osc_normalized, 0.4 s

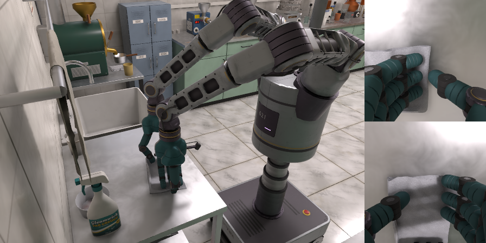R 706 -92 892, 1 12 -99, -98 17 1, 63, tips 0 -46 232, 37 43 234, 0 45 234, -37 45 234. L 732 105 892, 2 9 -100, 21 97 9, 10, tips 0 21 232, 37 -17 234, 0 -17 234, -37 -17 234. Camera 1034 856 1695, -36 -78 -52, -91 42 0

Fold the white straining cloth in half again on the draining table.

[0.003, 0.020, 0.004, 0.024, 0.007, -0.115, 0.39, 0.000, 0.000, 0.000, 0.000, 0.000, 0.000, 0.000, -0.006, 0.000, 0.000, 0.000, 0.000, 0.000, 0.000, 0.000, 0.000, 0.000, 0.000, 0.88, 0.000, 0.000, 0.000, 0.000, -0.007, 0.007, 0.000, 0.000, 0.000, 0.000, 0.000, 0.000]
